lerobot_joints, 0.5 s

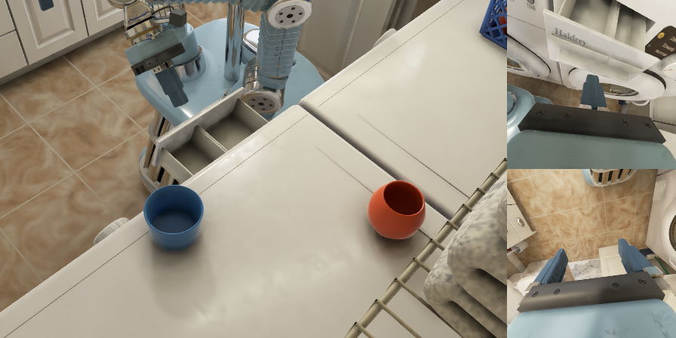R joints -51 9 -34 75 -15 103 14, 424 -203 905, 0 0 -100, 0 100 0, 94. L joints -50 7 -18 92 -58 112 -59, 400 271 921, 4 72 -69, 99 9 15, 0. Torso joints 254. Camera 839 819 1645, -47 -37 -80, -70 71 9
{"right_j1.pos": -51.0, "right_j2.pos": 9.0, "right_j3.pos": -34.2, "right_j4.pos": 75.4, "right_j5.pos": -14.5, "right_j6.pos": 102.7, "right_j7.pos": 14.4, "right_grip.pos": 100, "left_j1.pos": -49.5, "left_j2.pos": 7.0, "left_j3.pos": -17.9, "left_j4.pos": 91.6, "left_j5.pos": -58.0, "left_j6.pos": 112.5, "left_j7.pos": -59.0, "left_grip.pos": 0, "t1.pos": 254.0}

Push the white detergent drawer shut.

{"right_j1.pos": -51.0, "right_j2.pos": 9.0, "right_j3.pos": -34.2, "right_j4.pos": 75.4, "right_j5.pos": -14.5, "right_j6.pos": 102.7, "right_j7.pos": 14.4, "right_grip.pos": 100, "left_j1.pos": -50.9, "left_j2.pos": 2.3, "left_j3.pos": -15.9, "left_j4.pos": 99.7, "left_j5.pos": -65.8, "left_j6.pos": 109.3, "left_j7.pos": -70.7, "left_grip.pos": 0, "t1.pos": 254.0}
